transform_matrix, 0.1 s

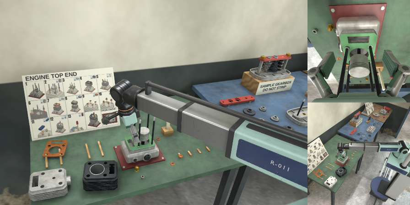R 719 317 122, 0 -21 -98, 100 1 0, 96. Base. Camera -109 606 850, 77 -35 -54, -36 -93 8
matrix: -0.010 1.000 -0.001 0.719 0.977 0.009 -0.211 0.317 -0.211 -0.003 -0.978 0.122; gripper: 0.096
base: 0.000 0.000 0.000

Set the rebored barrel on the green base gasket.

matrix: -0.010 1.000 -0.002 0.719 0.977 0.009 -0.212 0.318 -0.212 -0.004 -0.977 0.188
